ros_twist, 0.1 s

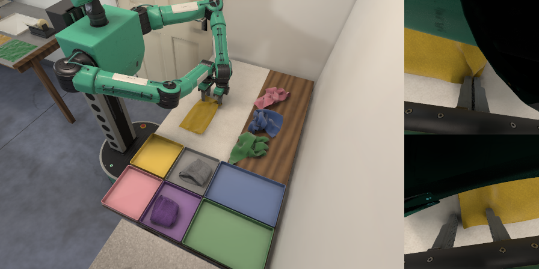R 465 242 13, 0 -4 -100, -10 -99 4, 48. L 561 227 25, 0 -4 -100, 3 100 -4, 2. Base. Camera 894 -740 1013, -26 56 -79, 91 42 0

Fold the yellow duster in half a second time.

right_twist: {linear: {x: 0.000, y: -0.011, z: -0.002}, angular: {x: 0.00, y: 0.00, z: 0.00}}
right_gripper: {position: 0.044}
left_twist: {linear: {x: 0.000, y: 0.000, z: 0.000}, angular: {x: 0.00, y: 0.00, z: 0.00}}
left_gripper: {position: 0.005}
cmd_vel: {linear: {x: 0.000, y: 0.000}, angular: {z: 0.00}}
